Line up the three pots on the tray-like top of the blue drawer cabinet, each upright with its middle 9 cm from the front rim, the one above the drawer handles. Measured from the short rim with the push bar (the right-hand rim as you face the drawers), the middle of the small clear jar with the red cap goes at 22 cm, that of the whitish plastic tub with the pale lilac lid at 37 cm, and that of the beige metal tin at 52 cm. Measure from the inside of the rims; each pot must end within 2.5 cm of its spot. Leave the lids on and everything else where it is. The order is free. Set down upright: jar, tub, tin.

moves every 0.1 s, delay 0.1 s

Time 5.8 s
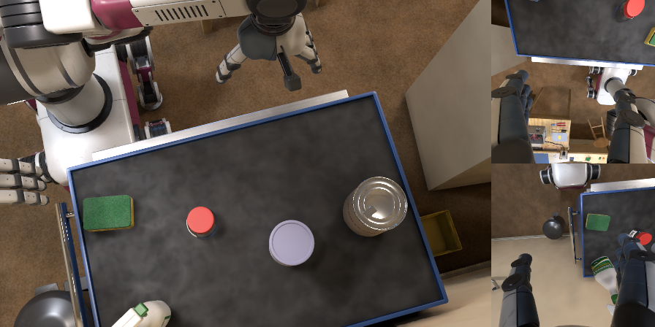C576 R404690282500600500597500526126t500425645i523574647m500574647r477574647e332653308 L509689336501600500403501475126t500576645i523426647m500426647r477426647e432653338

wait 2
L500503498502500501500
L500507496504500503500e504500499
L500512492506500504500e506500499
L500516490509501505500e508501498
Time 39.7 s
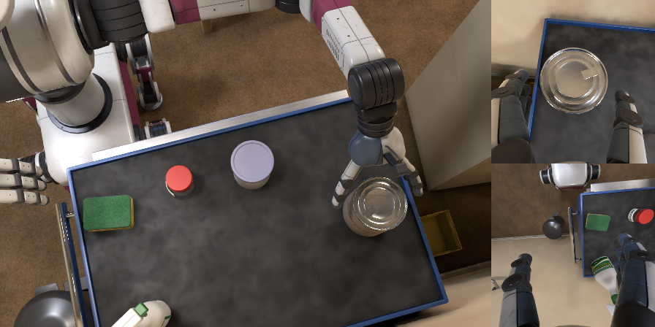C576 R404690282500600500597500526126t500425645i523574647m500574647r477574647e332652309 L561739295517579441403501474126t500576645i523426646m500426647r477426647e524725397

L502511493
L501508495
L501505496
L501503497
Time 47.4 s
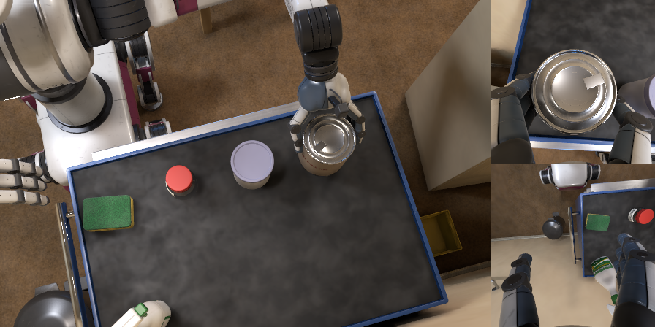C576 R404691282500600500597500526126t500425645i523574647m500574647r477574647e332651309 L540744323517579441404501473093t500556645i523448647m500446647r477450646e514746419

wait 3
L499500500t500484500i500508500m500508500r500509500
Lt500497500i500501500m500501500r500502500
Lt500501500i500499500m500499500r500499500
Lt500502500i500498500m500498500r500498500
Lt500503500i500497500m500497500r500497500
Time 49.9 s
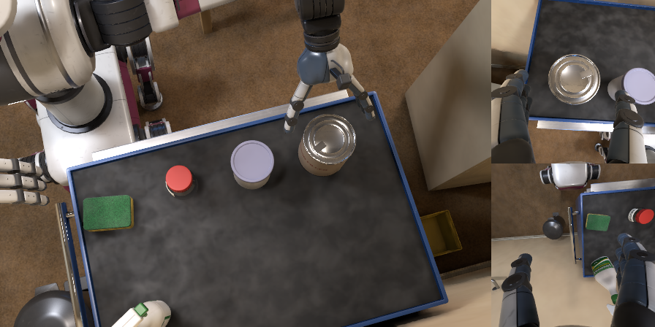C576 R404690282500600500597500526126t500425645i523574647m500574647r477574647e332653309 L539727330517578440403501474126t500576645i523426647m500426647r477426647e516742417

L497468513
L497468512e506484491
Re500503499 L497468512
L497469511e506483488
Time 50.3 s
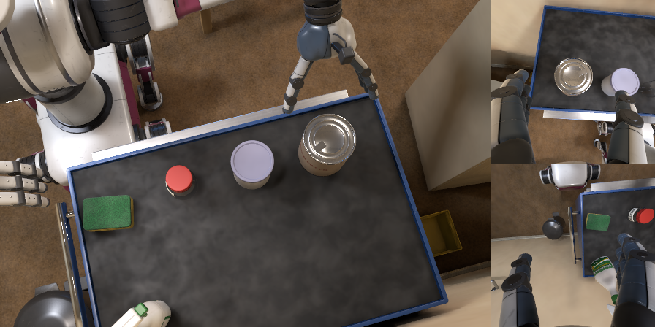C576 R404690282500600500597500526126t500425645i523574647m500574647r477574647e332652309 L537714335517578440403501474126t500576645i523426647m500426647r477426647e519736414

Re500503498 L498475507
L499478507e504486492
Re501503499 L498484507
L498487503e500488500
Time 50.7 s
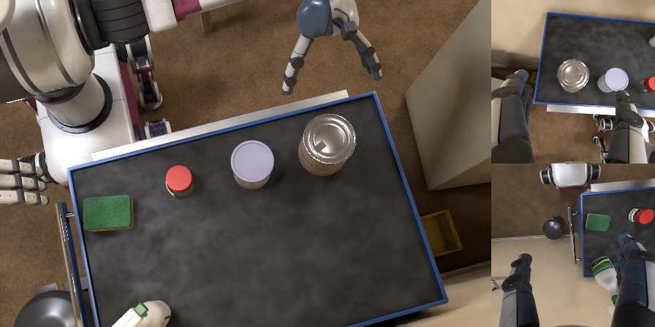C576 R404690282500600500597500526126t500425645i523574647m500574647r477574647e332652308 L536703339517578440403501474126t500576645i523426647m500426647r477426647e521731409

Re501503499 L499495501
Le499495504
Re500504497
Le499497503
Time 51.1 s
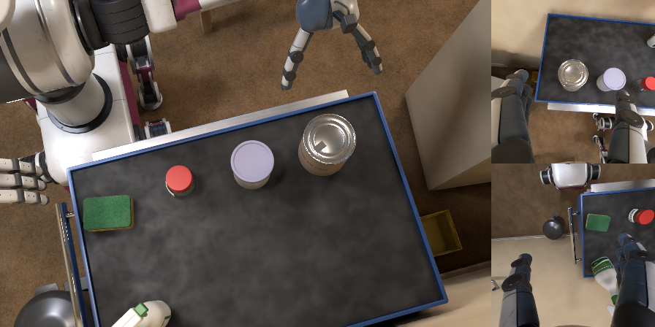C576 R404690282500600500597500526126t500425645i523574647m500574647r477574647e332652308 L536701340517579441403501474126t500576645i523426647m500426647r477426647e521728408

Re501503498
Le499498502
hold
hold
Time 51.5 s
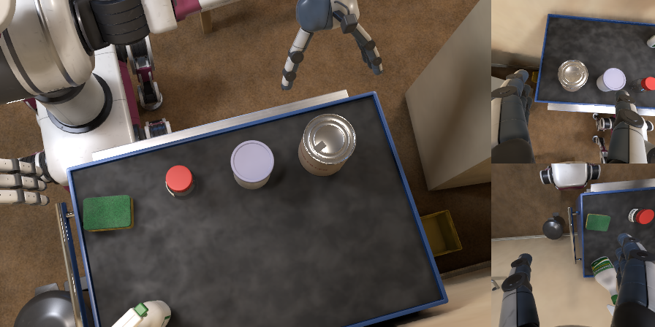C576 R404690282500600500597500526126t500425645i523574647m500574647r477574647e332652308 L536701340517579441403502474126t500576645i523426647m500426647r477426647e521728408

hold
hold
hold
L500500499
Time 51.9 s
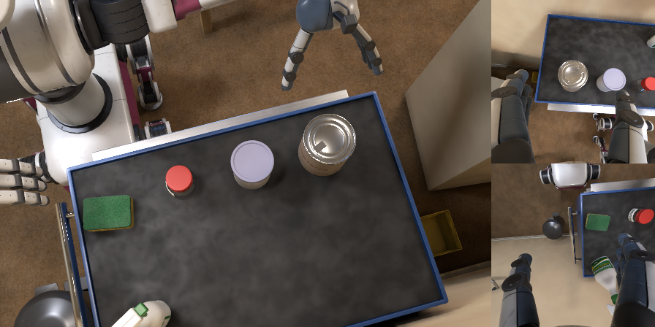C576 R404691282500600500597500526126t500425645i523574647m500574647r477574647e332652309 L536701340517579441403502474126t500576645i523426647m500426647r477426647e521728409

hold
hold
L500501500
hold
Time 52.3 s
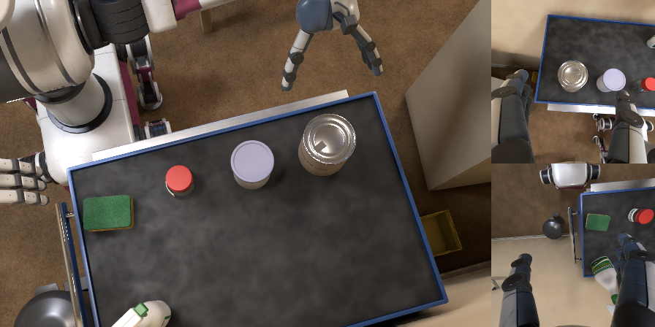C576 R404690282500600500597500526126t500425645i523574647m500574647r477574647e332652309 L536701339517579441403502474126t500576645i523426647m500426647r477426647e521728409

hold
hold
hold
hold
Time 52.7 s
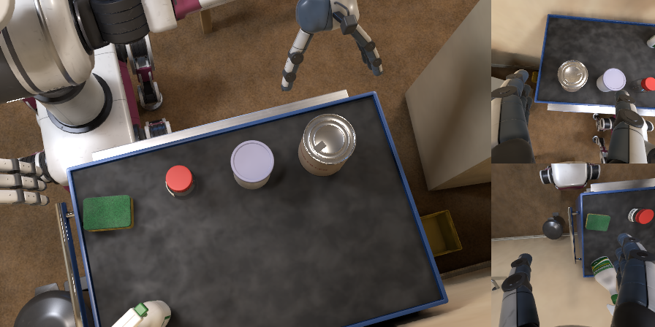C576 R404690282500600500597500526126t500425645i523574647m500574647r477574647e332652309 L536701339517579441403502474126t500576645i523426647m500426647r477426647e521728409

hold
hold
hold
hold
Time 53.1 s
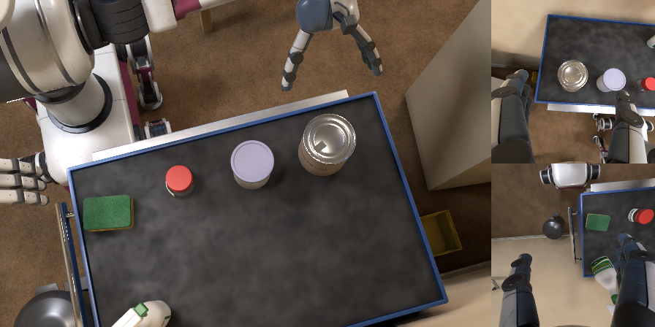C576 R404690282500600500597500526126t500425645i523574647m500574647r477574647e332652309 L536701340517579441403502474126t500576645i523426647m500426647r477426647e521728409

done
